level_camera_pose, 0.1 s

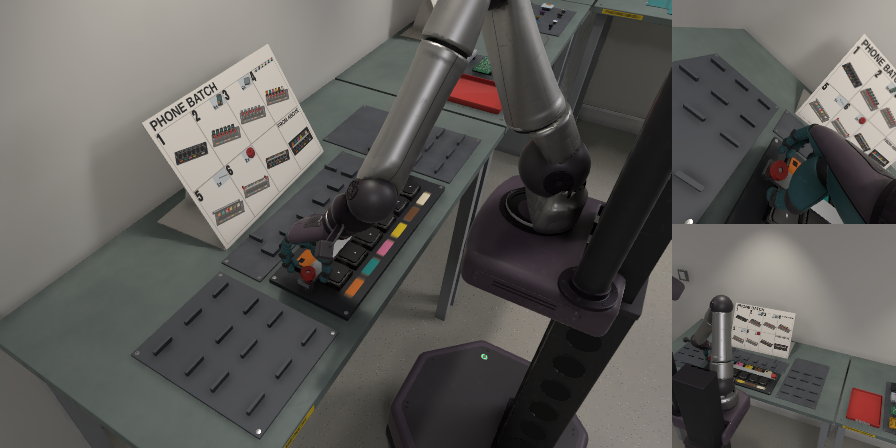R -49 690 644, 0 100 1, -88 0 47, 51, tips 15 14 124, 24 79 125, 6 80 125, -10 40 66, -21 39 59. Camera 737, 0 67 75, 100 0 0
R488673411500600501412500547051t500500500i500500500m500500500r500500500l500500500

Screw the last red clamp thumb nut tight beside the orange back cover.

R488672411500600501400500509051i501501500m500501500r500500499
